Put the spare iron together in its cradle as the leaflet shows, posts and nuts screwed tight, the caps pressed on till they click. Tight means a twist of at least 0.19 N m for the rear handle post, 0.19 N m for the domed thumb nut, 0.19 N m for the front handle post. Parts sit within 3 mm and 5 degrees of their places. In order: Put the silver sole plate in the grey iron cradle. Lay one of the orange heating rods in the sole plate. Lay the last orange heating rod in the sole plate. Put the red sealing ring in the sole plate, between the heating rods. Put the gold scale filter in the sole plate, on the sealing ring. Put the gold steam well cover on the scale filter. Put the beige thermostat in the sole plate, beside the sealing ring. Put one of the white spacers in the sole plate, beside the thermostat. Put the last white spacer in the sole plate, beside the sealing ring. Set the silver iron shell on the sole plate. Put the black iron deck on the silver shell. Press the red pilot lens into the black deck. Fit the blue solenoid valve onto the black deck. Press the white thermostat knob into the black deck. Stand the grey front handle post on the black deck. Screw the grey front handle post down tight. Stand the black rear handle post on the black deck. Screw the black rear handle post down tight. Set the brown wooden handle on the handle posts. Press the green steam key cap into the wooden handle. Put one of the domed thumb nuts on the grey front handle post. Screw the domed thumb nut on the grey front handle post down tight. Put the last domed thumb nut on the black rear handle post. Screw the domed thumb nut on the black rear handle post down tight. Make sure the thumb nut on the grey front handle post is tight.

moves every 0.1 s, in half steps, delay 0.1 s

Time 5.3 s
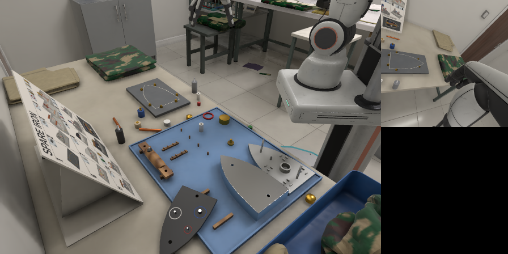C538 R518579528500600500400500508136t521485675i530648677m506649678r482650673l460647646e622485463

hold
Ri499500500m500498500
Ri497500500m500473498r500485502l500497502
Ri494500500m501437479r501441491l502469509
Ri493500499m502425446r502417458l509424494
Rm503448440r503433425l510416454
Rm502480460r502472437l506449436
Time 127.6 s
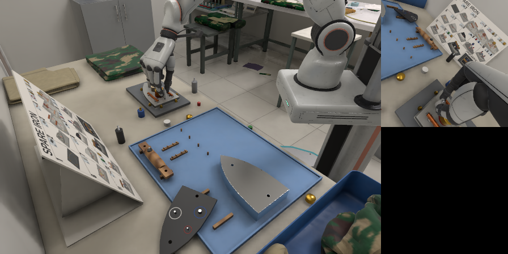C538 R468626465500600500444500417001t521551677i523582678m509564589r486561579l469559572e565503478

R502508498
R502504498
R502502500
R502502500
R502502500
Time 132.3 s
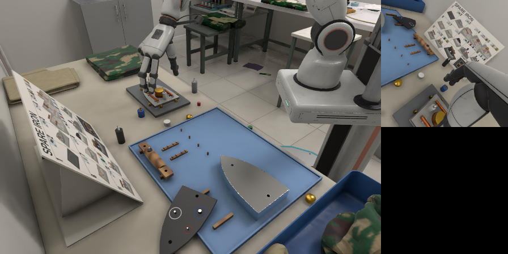C538 R467613466500600501444501417136t522484675i534649677m509649678r486557593l470555584e568499481

B520476500
B513485500
hold
hold
hold
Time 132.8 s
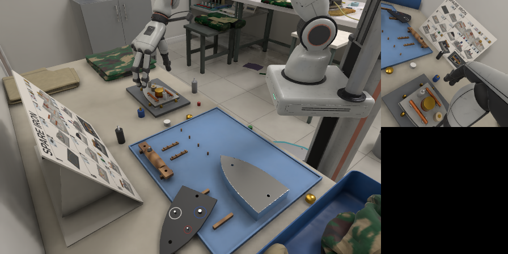C538 R460614476501600500444500417136t522484675i534649677m509649678r486557593l470555584e563499489

hold
R500494502t500501500i500499500m500499500
R502470498t500506501i500494501m500494500
R506446492500502500500t500509501i500493501m500490500
R521436467500504500500i500493500m500495500
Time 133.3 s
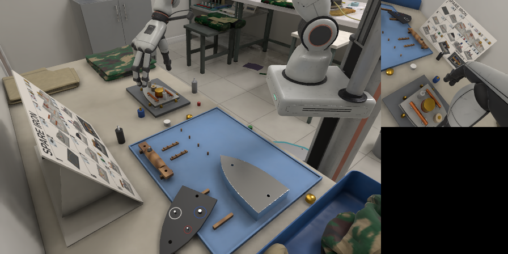C538 R460610475501600500444500417135t522489676i534644678m509645678r486557593l470555584e565497488

R539442442500506500500t500502500i500499500m501500500
R549460422500506500500t500506501i500498500m500498500r500500499l500500499
R554476412500506500500t500501500i500499500r500500501l500500501
R556490412500506500500r500500501l500500501
R558498414500506500500
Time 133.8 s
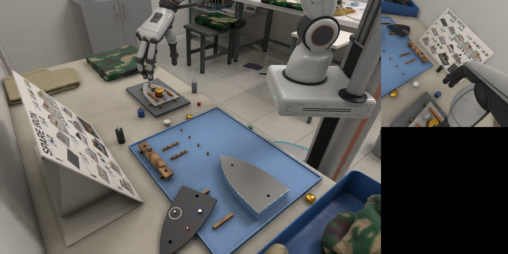C538 R472599456500600501439501421122t522496677i534639678m509640678r486557594l470555585e582489480

R558502414498506500500
R556502412498506500500t500499500
R556502410498506500500
R556502412498506500500
R556504410498506500500
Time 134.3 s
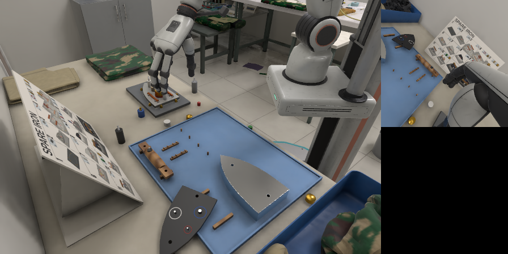C538 R487600432500600501434501425124t522494676i534639678m509639678r486557594l470555585e595486476

R556504410498506500500
R556502412498506500500
R556502412498506500500
R556502412498506500500
R558502412498506500500
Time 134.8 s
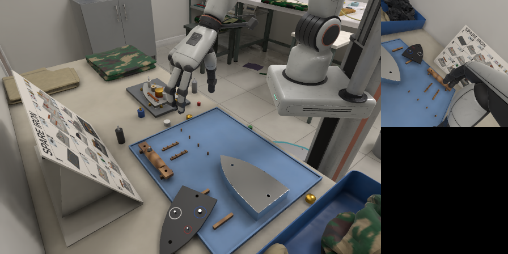C538 R502601407500600501429501430124t522494676i534639678m509639678r486557594l470555585e602485475

R556502414498506500500
R554502416498506500500
R554502418498506498500
R552502418496506498500
R552506418496508500500
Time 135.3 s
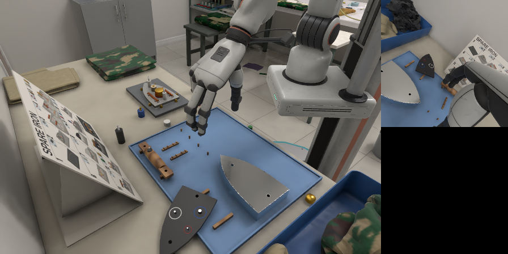C538 R516602383500600501425501434124t522494676i534639678m509639678r486557594l470555585e601486471

R556512414498508500500
R554524414498506500500
R550536418498506500500
R541554434498506500500
R530568451498506500500
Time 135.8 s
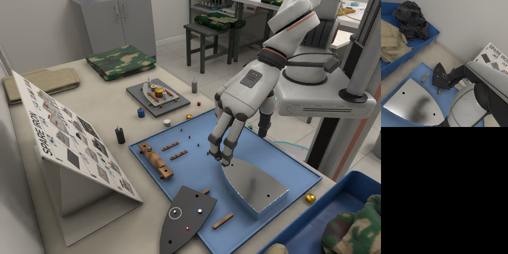C538 R530609360500600501421501439124t522494676i534639678m509639678r486557594l470555585e597489457

R519570469496506498500
R509558488
R502534500498502500500
R500514504
hold
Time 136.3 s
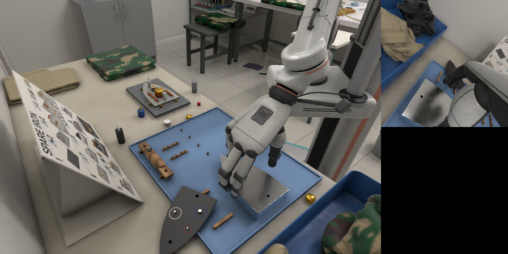C538 R534624354501600501419501442124t522494676i534639678m509639678r486557594l470555585e593492448

hold
hold
hold
hold
R498498504
hold
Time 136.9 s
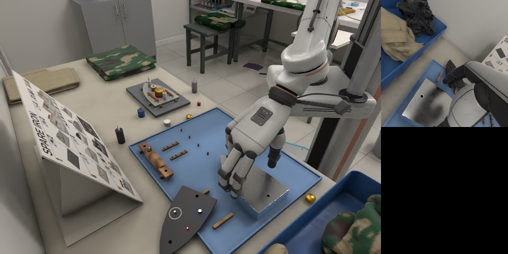C538 R534624354501600500419501442124t522494676i534639678m509639678r486557594l470555585e593492448

hold
R500498502
R500500502
R502504504500498500500
R504510504
R502510502
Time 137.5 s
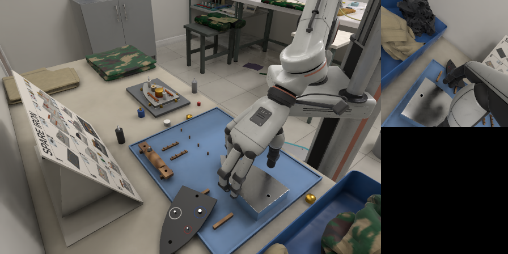C538 R534625355501600500419501441124t522494676i534639678m509639678r486557594l470555585e593492448

R502510502
R502510502
R502510502
R500510502
R500510502
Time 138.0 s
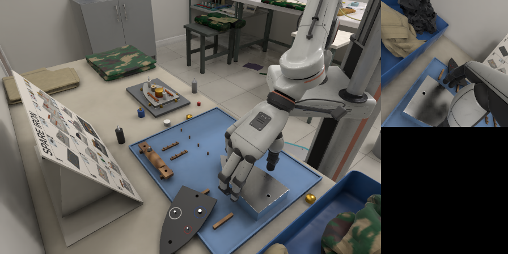C538 R534628355501600500419501441124t522494676i534639678m509639678r486557594l470555585e592493446

R500510502
R500508502
R500506502
R502502502
R502500502
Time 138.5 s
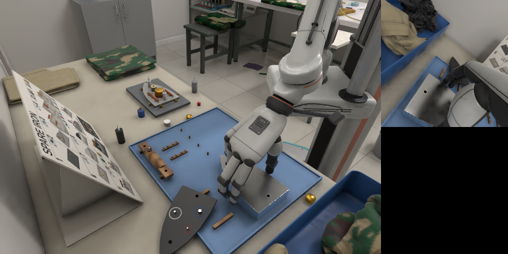C538 R534631355501600500419501441124t522494676i534639678m509639678r486557594l470555585e591494444

hold
hold
Rt500506500i500495500m500495500
hold
Rt500506500i500495500m500495500
Rt500506500i500495500m500495500
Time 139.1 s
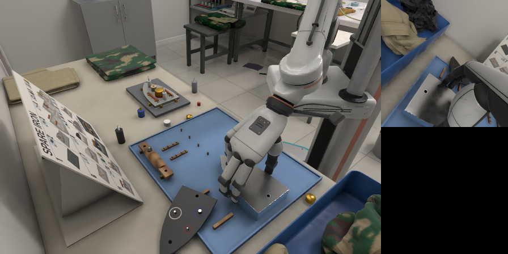C538 R534631355501600500419501441113t522500677i534634678m509634678r486557594l470555585e591494444

Rt500506500i500495500m500495500
Rt500501500i500495500m500495500
Ri500499500m500495500
Rm500495500
Rm500495500
Rt500508501i500496501m500498500r500500499l500500499
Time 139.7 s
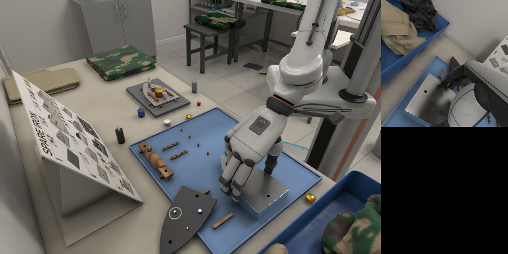C538 R534631355501600500419501441105t522502676i534630678m509626678r486557594l470555585e591494444

Rt500520501i500490501m500492500r500500496l501500497
Rt501532499i499484500m500487498l501501496
Rt501534499i499483500m500485498r500500496l501501496
Rt501534498i499483500m500484498r500500496l501501496
R500494502r500500496
R500470502r500501496l500501497
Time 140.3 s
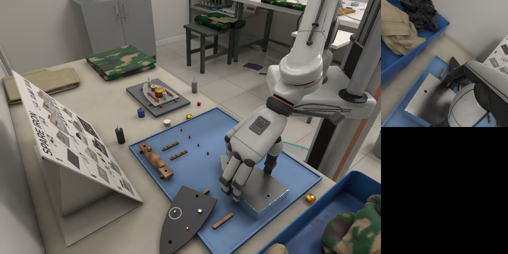C538 R534631355501600500419501441101t521504677i534628678m509626678r486557587l470557579e591494445

R498442506t502533498r500501496l500501497
R491418518
R483410533r499501496l500501497
R470416553
R457432570
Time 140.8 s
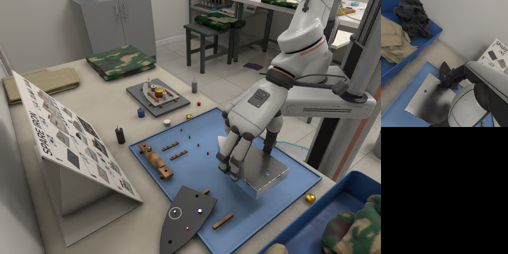C538 R530611362500600500419500441101t522504677i534628678m509626678r486559581l469559574e597488459

R450454582r500502498l500501498
R446468588
R444480590
R442486592
R444490594
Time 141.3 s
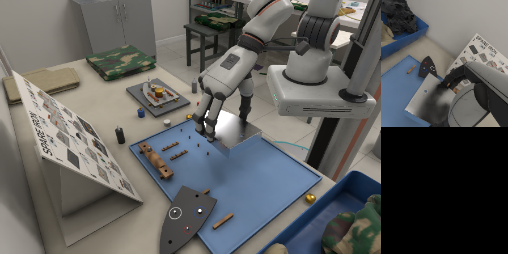C538 R515603385501600499419500441101t522504677i534628678m509626678r486560580l469560572e602486472

R444492596
R444494592
R442494592
R444494592
R444494596504500500500
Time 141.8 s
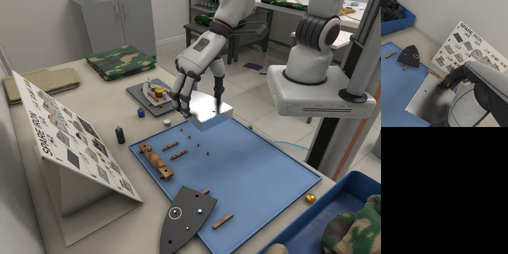C538 R500602410501600499419501441101t522504677i534628678m509626678r486560580l469560572e602485475

R446494594
R446494592
R444494594
R444492594
R446492592
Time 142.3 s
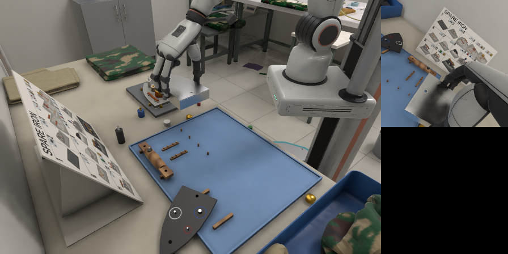C538 R484601435502600500419501441101t522504677i534628678m509626678r486560580l469560572e596486476

R446492592
R446494592
R448496592
R446500590
R446508588
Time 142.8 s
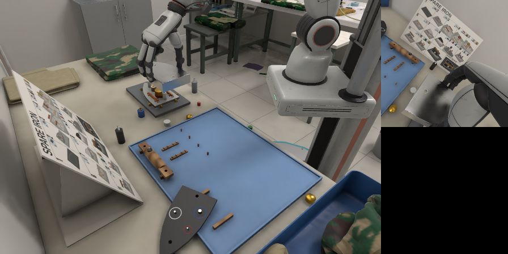C538 R469600460502600500419501441101t522504677i534628678m509626678r486560580l469560572e584489480

R453524580
R461538568
R476544543502502500500
R491540518t503533498r499501499
R500524504
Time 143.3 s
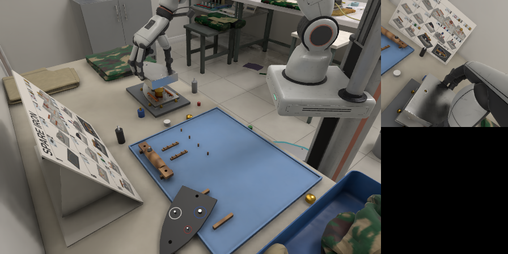C538 R459610475503600501419502442101t522504677i534628678m509626678r486561579l469560572e570494485

hold
R502496500502500502500
hold
hold
hold
R504496498
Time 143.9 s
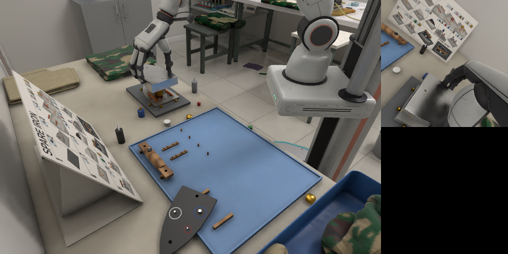C538 R459612475502600502419502442101t523504677i534629678m509625678r485561579l469560572e570494485

hold
R504496498
hold
R502496500
hold
R502498502498498500500t501533498
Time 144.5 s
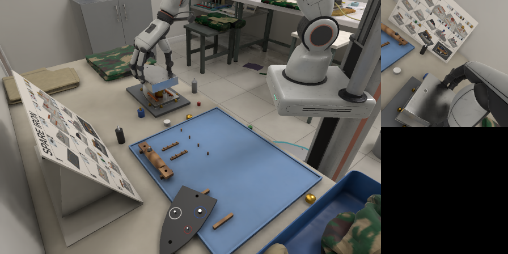C538 R460611475502600502419502442101t523504677i534629678m509625678r485561579l469560572e571494485

R504504506496498502500
R504508508494498502500
R502508504496498502500
R500508502
R502510500
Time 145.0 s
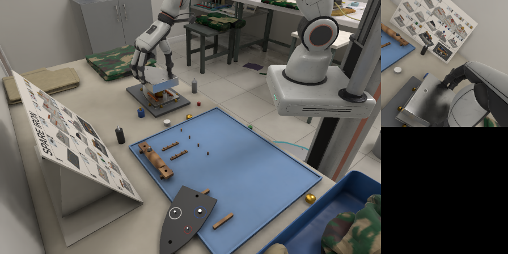C538 R460613476501600498420500440101t523504677i534629678m509625678r485561579l469560572e569495486

R502508500
R502508500
R502506500
R502508500
R502508500
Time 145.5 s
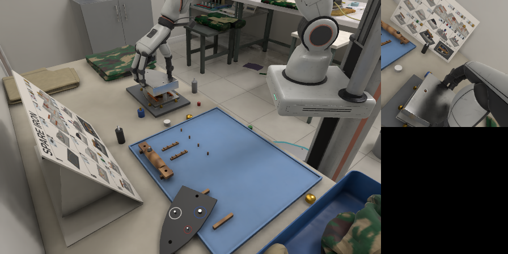C538 R460617476501600499420500440101t523504677i534629678m509625678r485561579l469560572e567496486

R502508502t500533498
R502506502
R502508502
R502508500
R502506500
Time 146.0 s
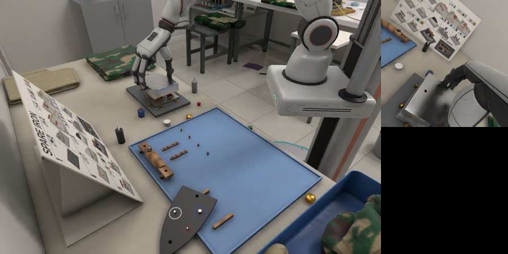C538 R460620476501600499420500440101t522505677i534629678m509626678r485561579l469560572e566497487

R502504500
R502502500
R502502500
R502502500
R502502500
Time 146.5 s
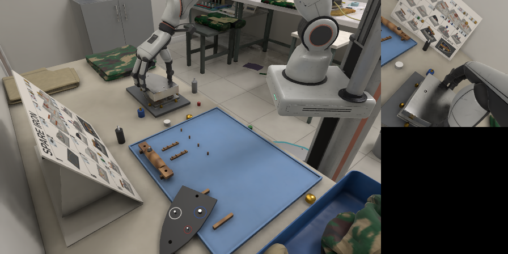C538 R460622476500600499420500440101t522504677i534628678m509625678r485561579l469560572e565497487

R502506500
R502506500
R502506500
R502502500
R502502500
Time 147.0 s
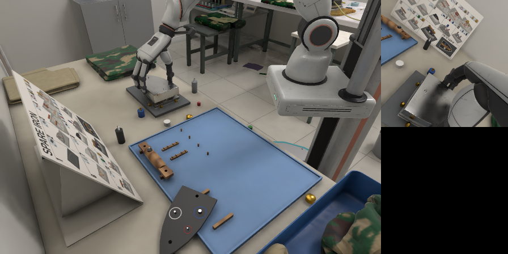C538 R460624476501600499420500440101t522504677i534628678m509625678r485561579l469560572e564498487

hold
R502502500
R502502500
R502506500
R502508500
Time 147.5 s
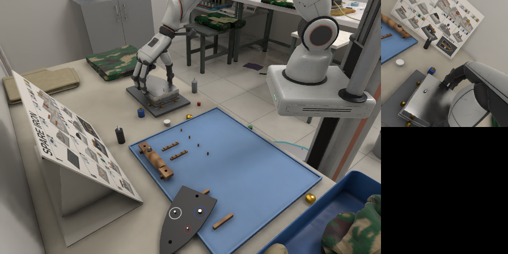C538 R460625476500600499420500440101t522504677i534628678m509625678r485561579l469560572e564498487

R502496500500500500500
hold
hold
hold
hold
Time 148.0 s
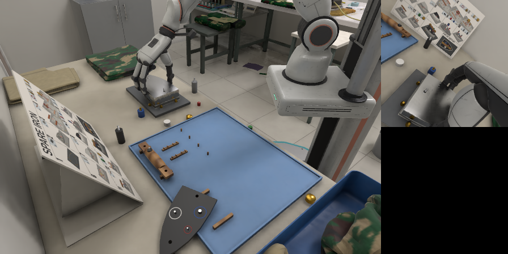C538 R460625476500600499420500440101t521504677i534628678m509625678r485561579l469560572e564498487

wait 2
R502496500498500500500
R502494500
R500494500496500498500
R500494502494502494500
R500498502494502494500
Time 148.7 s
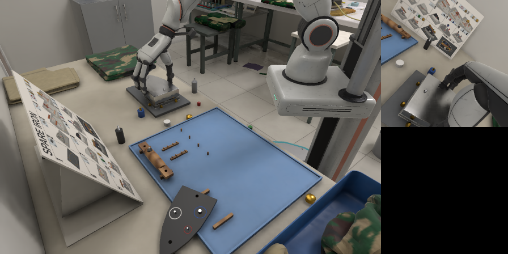C538 R460624476502600497420500441101t522504677i534628678m509625678r485561579l469560572e563498487

R500500500
R502504500
R502506500
R502506500t502533498i498483500
R502502500
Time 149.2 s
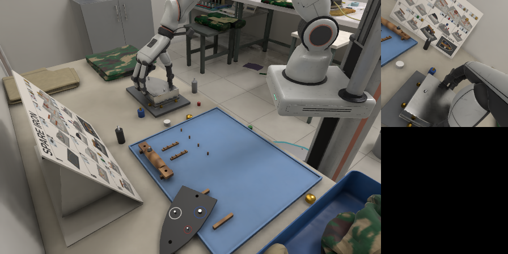C538 R460626476504600495419500441101t522504677i534628678m509625678r485561579l469560572e562499488

R502502500
R502502500
R502496500
hold
hold
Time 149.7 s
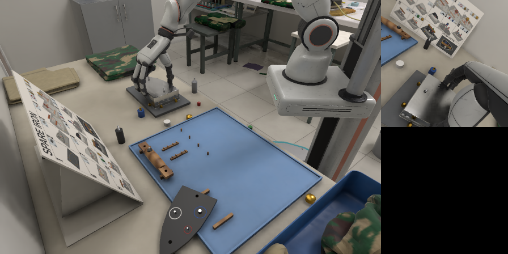C538 R460626475503600495419500441103t522503676i534629678m508626678r485561579l469560572e562499488

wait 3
R502498500t502528499i499485500m500487499
Rt501512501i500494501m500495500
Rt500499500i500501500m500501500
Rt500499500i500501500m500501500
Rt500499500i500502500m500502500
Rt500499500i500502500m500502500
Rt500496500i500504500m500505500r500500501l500500501
Rt500494500i500506500m500508500r500499502l500499502
Rt500496500i500503500r500497509l501497507
Rt500499500i500501500r500498506l502495507
Rr501496506l501498507
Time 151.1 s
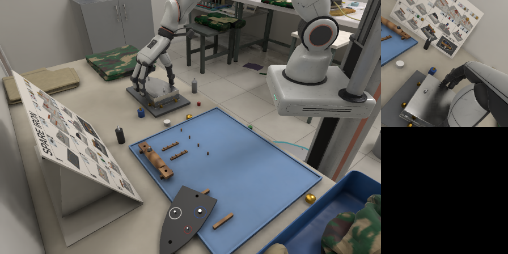C538 R460626475504600495419500441119t521496676i534636678m508636678r485558585l469557577e562499488

R502482502r501498505l500501504
R502462502l501501504
R502452502
R502452500r499501502
R502468500l500499501
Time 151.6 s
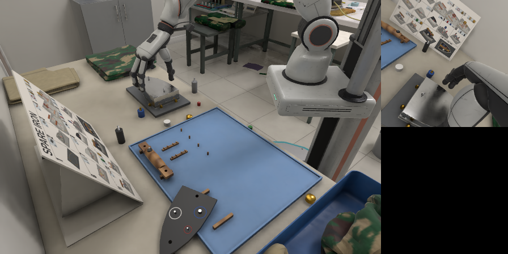C538 R460618476503600495419500441118t521496676i534636678m508636678r486556592l470556584e566497487

Rr500501502
hold
hold
hold
hold
B500503500
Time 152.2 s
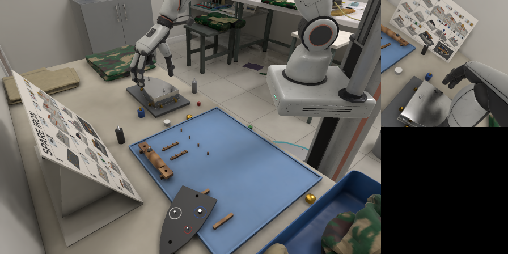C538 R460616476504600495419500441118t521496676i534636678m508636678r486557594l470555585e567496487

B500512500
B500523500
B500527500
B500519500
hold
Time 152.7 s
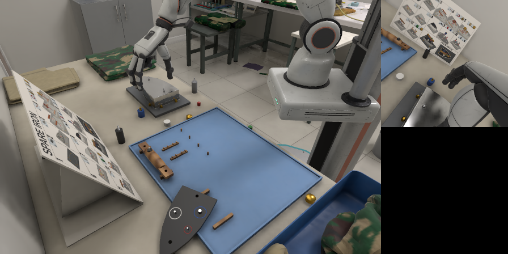C538 R459616466504600495419500441118t521496676i534636678m508636678r486557594l470555585e566496477

hold
hold
hold
hold
R502470498500502500500t500506500i500496500m500495500
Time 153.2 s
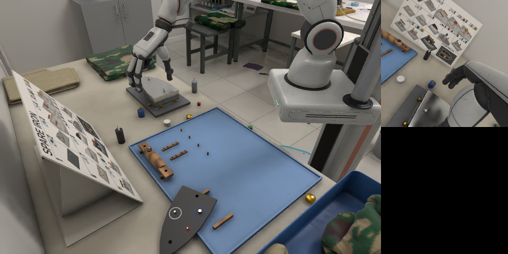C538 R459616466504600495419500441118t521496676i534636678m508636678r486557594l470555585e566496477

R504444492500504500500
R512432464502510502500t500505500i500496500m500496500
R519442435504518500500t500504500i500499500
R524460413504522500500t500501500i500498500
R524478403504522502500
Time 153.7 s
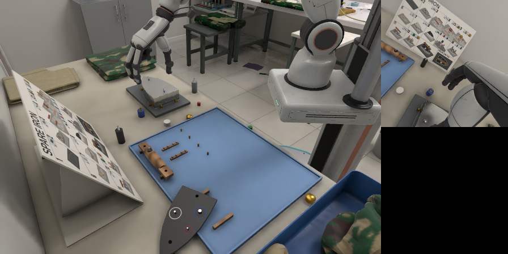C538 R461602456503600497413501450106t521504676i534631678m508631678r486557594l470555585e579490471

R522490407504520502500t500499500i500499500
R522494413502518500500
R519498419502516500500
R519502427502516500500
R517502431500514502500
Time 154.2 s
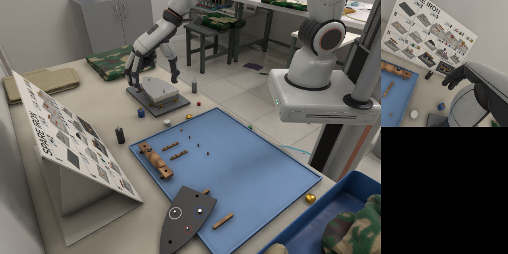C538 R467601432502600500406502467106t521503676i534630678m508631678r486557594l470555585e586488464

R517500433500514502500
R519500431502516500500
R519500431502516500500
R517502429502516500500
R519502419502518500500
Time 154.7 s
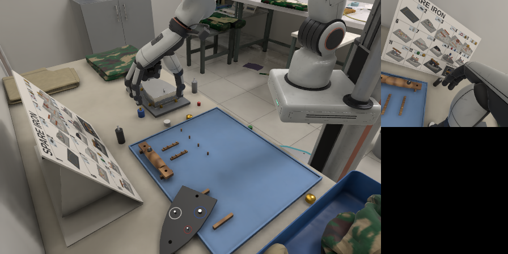C538 R471602413501600501402502481106t521503676i533630678m508631678r486557594l470555585e586489459

R524504411502520500500
R524504405502520500500
R524504401504520500500
R526504401504522498500
R526504401502522498500
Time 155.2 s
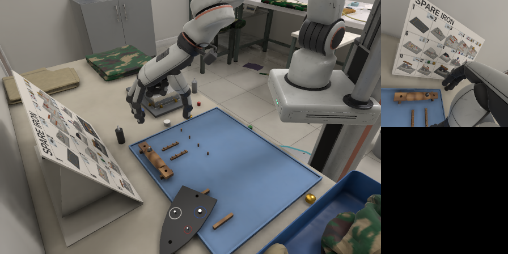C538 R477603386502600504400502501106t521503676i534630678m508631678r486557594l470555585e581493446

R526504401502520500500
R526504401502520498500
R526504401502520498500
R524508401502520498500
R522514403502520498500
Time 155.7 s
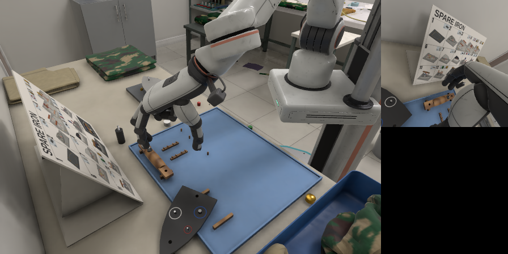C538 R484605359504600506403503522106t521503676i534630678m508631678r486557594l470555585e575504426

R520528409502520498500
R520544415502522498500
R517560429502522498500
R510574448502520498500
R505576470500516498500
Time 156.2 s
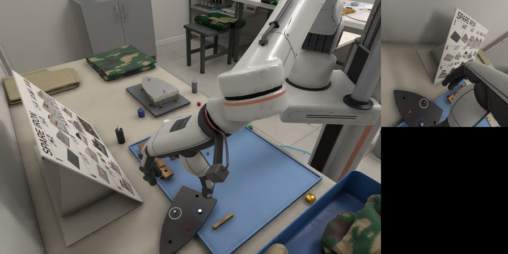C538 R489616336507599508410503543106t521503676i534630678m508631678r486557594l470555585e569527405

R503562486500510498500
R502536496
R502516500498500500500
hold
hold
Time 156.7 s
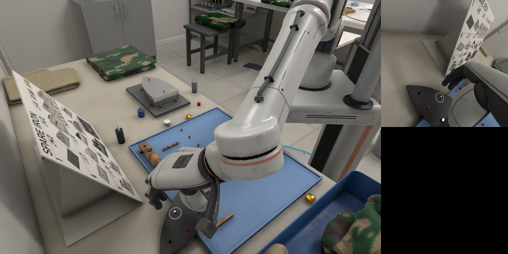C538 R490629332509599508413504549106t521503676i534630678m508631678r486557594l470555585e567534401

hold
hold
R500498504
R500498506
hold
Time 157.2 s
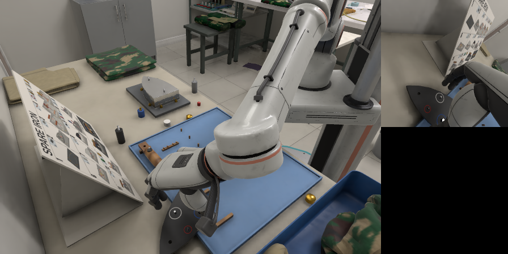C538 R490629333509599508413504549106t521503676i533630678m508631678r486557594l470555585e567534401

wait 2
R502500502
R502504502
R504508502500502500500
R502508502
R502508502
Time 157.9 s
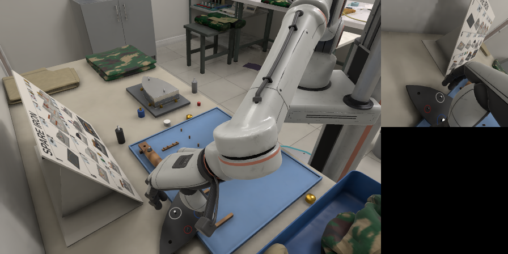C538 R490630333509599508413504550106t521503676i533630678m508631678r486557594l470555585e567535401

R502508502
R502508502
R500508502
R502510502
R502510500
